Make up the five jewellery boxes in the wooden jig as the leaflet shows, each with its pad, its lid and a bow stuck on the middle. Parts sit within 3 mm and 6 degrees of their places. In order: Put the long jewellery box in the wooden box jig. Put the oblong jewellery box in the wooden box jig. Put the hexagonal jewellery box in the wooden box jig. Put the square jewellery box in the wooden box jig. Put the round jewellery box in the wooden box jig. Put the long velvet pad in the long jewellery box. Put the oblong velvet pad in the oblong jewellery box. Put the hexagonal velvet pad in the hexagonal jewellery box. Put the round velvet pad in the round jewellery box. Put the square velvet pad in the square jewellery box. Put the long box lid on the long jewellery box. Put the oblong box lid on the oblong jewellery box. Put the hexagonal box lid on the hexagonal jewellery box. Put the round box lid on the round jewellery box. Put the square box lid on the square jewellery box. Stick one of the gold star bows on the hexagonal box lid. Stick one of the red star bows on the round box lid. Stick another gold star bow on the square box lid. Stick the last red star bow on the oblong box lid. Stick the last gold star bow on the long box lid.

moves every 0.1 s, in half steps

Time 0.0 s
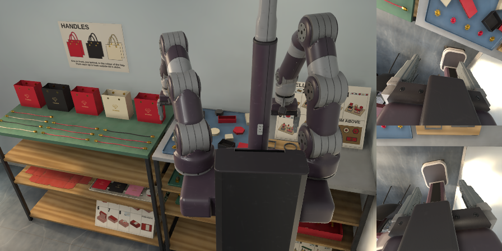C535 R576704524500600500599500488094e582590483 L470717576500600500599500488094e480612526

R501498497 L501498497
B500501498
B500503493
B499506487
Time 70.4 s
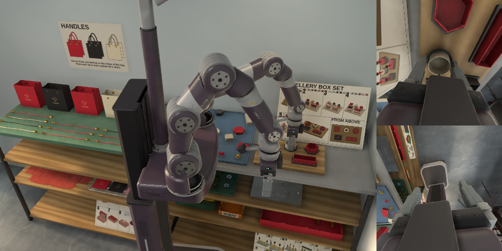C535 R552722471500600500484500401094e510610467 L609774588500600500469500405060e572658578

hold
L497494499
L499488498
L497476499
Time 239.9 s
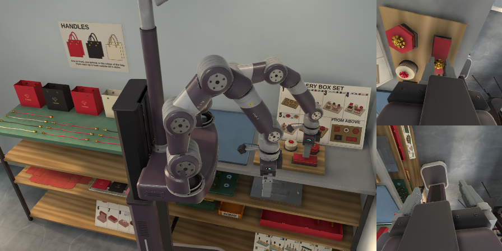C535 R552722471500600500484500401094e509611467 L618766560499600501468500405025e572656559

L498518501
hold
L497500499
hold
hold
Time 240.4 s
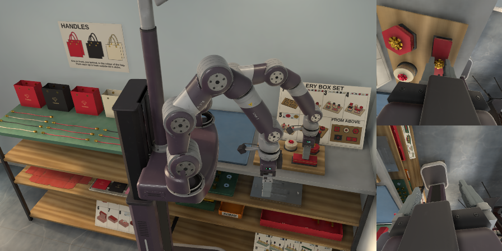C535 R552722471500600500484500401094e509611467 L618768560500600501468501405025e573658559

L497502499
L497504499
L498508501
L498510501
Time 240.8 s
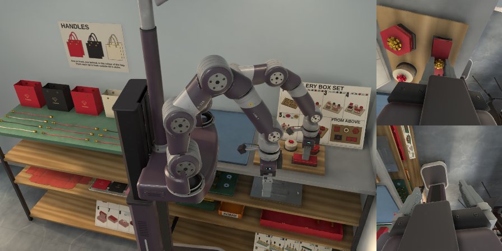C535 R552722471500600500484500401094e509611467 L618769560500600501468500405025e573659559

L497512499
L497518499
L497520499
hold
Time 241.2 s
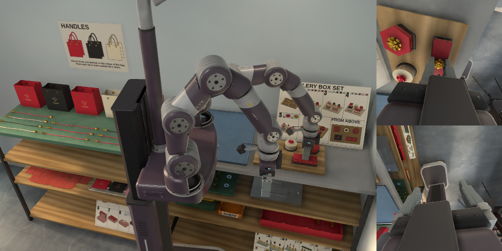C535 R552722471500600500484500401094e509611467 L618769560500600501468501405025e573660559

hold
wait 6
L497514499
L497508499
L497502499
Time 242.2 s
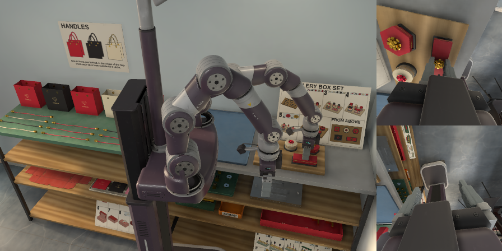C535 R552722471500600500484500401094e509611467 L618769560500600501468501405025e573659559

L497498499
L497494499
L498492501
hold
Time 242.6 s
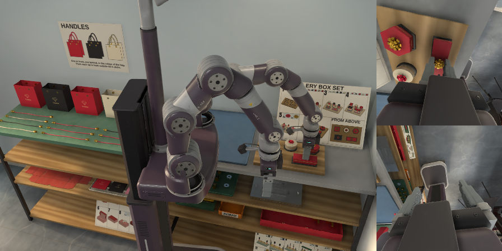C535 R552722471500600500484500401094e509611467 L619768560500600501468501405025e573658559

hold
hold
hold
L497492499500500500505
L496482501
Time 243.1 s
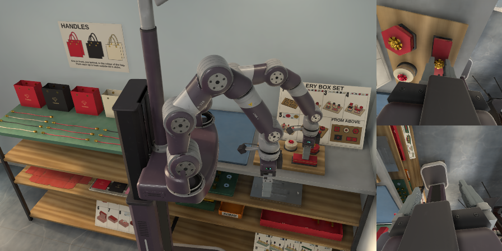C535 R552722471500600500484500401094e509611467 L619768560500600501468500405025e573658559

L489474510
L478472522
L460478540
L447484557
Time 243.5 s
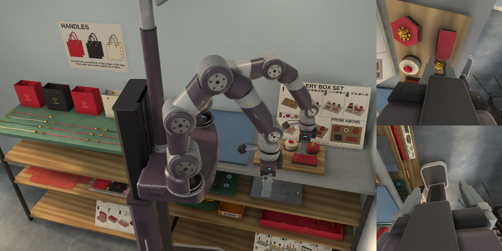C535 R552722471500600500484500401094e509611467 L614763565500600500468501405025e570651562

L436492569
L431496573
L430496575
L430498575
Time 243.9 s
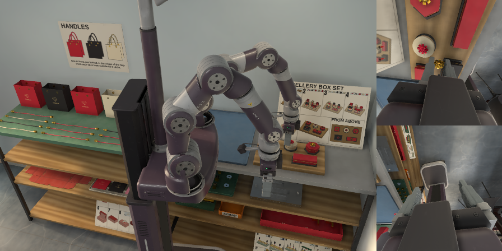C535 R552722471500600500484500401094e509611467 L600761581501600500468500405025e564645573

L434502570
L442506561
L453516544
L467524529500500500500
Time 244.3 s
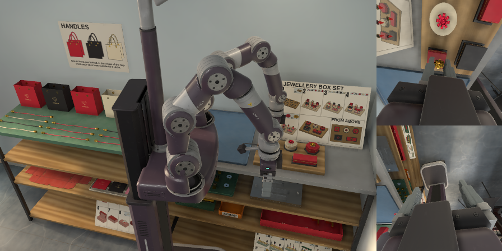C535 R552722471500600500484500401094e509611467 L587763594500600500468500405025e559643582

L483524514
L495516504
L497508499
hold
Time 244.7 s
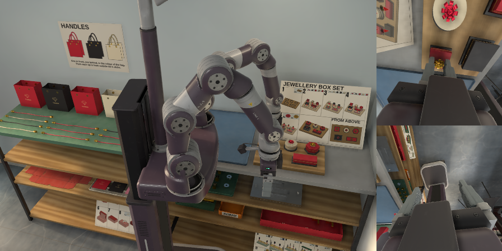C535 R552722471500600500484500401094e509611467 L585768596500600500468500405025e560646585

hold
hold
L499498498
L501500497
L503502497
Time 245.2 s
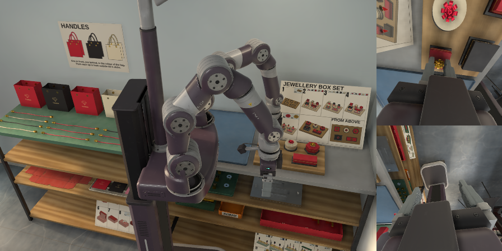C535 R552722471500600500484500401094e509611467 L586768596500600500468500405025e560647584

hold
L500498500
hold
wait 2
L497500499
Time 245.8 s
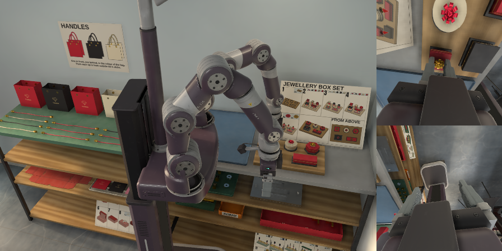C535 R552722471500600500484500401094e509611467 L586768596500600500468500405025e560647584

L497502497
L497502497
L497504499
L497506499
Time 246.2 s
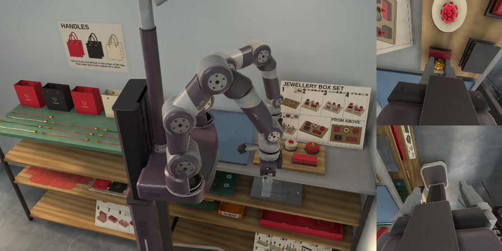C535 R552722471500600500484500401094e509611467 L586769596500600500468500405025e560648584

L499506498
hold
L497506499
hold
L497508499
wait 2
L497502499
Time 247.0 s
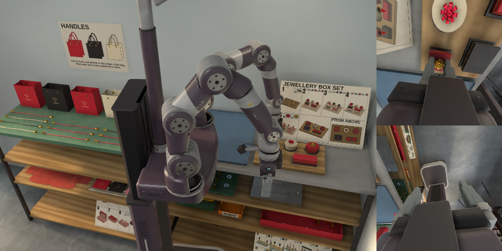C535 R552722471500600500484500401094e509611467 L586769596500600500468500405025e560648584

L497498497
L497496497
L497494499
L497492499
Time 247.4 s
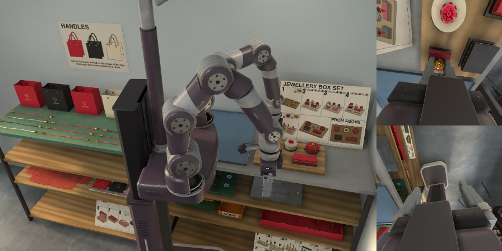C535 R552722471500600500484500401094e509611467 L586769595500600500468500405025e560647584

hold
hold
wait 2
L498500501
hold
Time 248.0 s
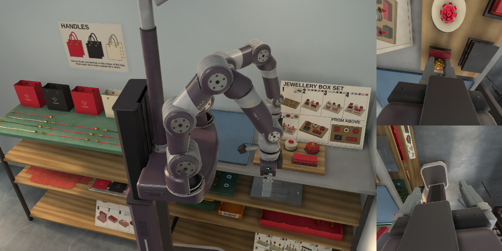C535 R552722471500600500484500401094e509611467 L586768595500600500468500405025e560647584

L498500501
L500502500
L499504498
L497504499
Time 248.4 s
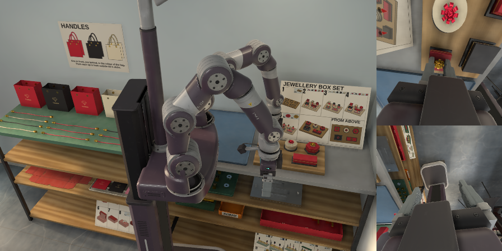C535 R552722471500600500484500401094e509611467 L586769596500600500468500405025e560648584

L497508499
hold
hold
hold
L497506499500500500514
